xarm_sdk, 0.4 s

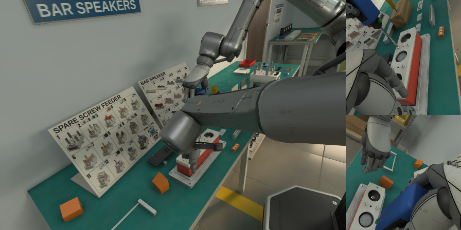R 586 171 243, -3 1 -100, 44 90 0, 36, tips 14 24 134, 26 75 135, 7 77 135, -11 47 60. L 535 366 122, 0 -1 -100, -33 95 -1, 7, tips 16 -34 135, 17 -67 135, 7 -47 80, -11 -43 71. Base. Camera 354 772 565, 44 -75 -49, -89 -45 -11
right.set_servo_cartesian([586.0, 171.4, 242.6, 180.0, -1.7, 154.2])
right.set_gripper_position(292)
right.move_thumb(14.3, 24.2, 133.7)
right.move_index(25.8, 75.2, 135.3)
right.move_middle(7.2, 76.9, 135.0)
right.move_ring(-10.9, 47.0, 60.4)
left.set_servo_cartesian([535.4, 366.5, 121.9, -179.7, -0.1, -161.0])
left.set_gripper_position(60)
left.move_thumb(15.7, -33.7, 134.6)
left.move_index(17.0, -67.3, 135.4)
left.move_middle(6.9, -47.2, 79.9)
left.move_ring(-10.7, -43.5, 71.2)
base.move(0.0, 0.0, 0.0)

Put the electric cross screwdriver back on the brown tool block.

right.set_servo_cartesian([585.1, 171.0, 249.0, 179.8, -1.6, 154.2])
right.set_gripper_position(169)
right.move_thumb(18.3, 64.4, 118.9)
right.move_index(23.0, 56.2, 129.4)
right.move_middle(5.7, 56.9, 127.3)
left.set_servo_cartesian([534.3, 366.3, 122.8, -179.7, 0.0, -161.0])
left.move_thumb(15.9, -33.7, 134.6)
left.move_index(16.9, -66.6, 136.0)
left.move_middle(6.8, -46.7, 79.6)
left.move_ring(-10.7, -43.2, 71.0)
base.move(0.0, 0.1, 0.0)
